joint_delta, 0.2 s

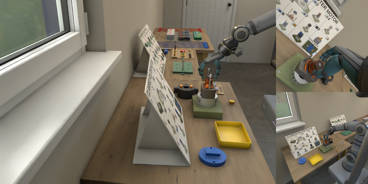R joints -8 -10 -10 128 1 24 -5, 445 3 171, 1 0 -100, 100 2 1, 41, tips 13 12 104, 17 66 105, 4 66 105. Torso joints 573. Base. Camera 572 1120 575, 16 -90 -40, -99 -17 -1

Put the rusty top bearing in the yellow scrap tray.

R500498500502500500499490t500505500i500495500m500495500 B500500500
